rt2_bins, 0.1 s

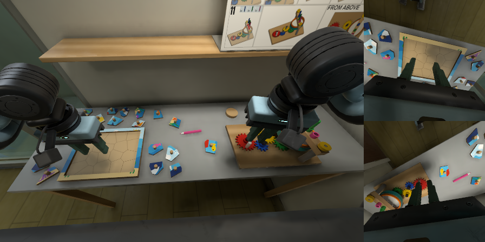R 383 -211 938, 4 -1 -100, 23 97 0, 16. L 393 238 892, 0 0 -100, 0 100 0, 45. Base. Head -3 52. Camera 211 -4 1237, 62 -3 -78, -5 -100 0

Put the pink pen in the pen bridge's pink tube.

0 132 133 124 130 135 116 218 128 128 128 128 128 128 150 128 128 128 128 128
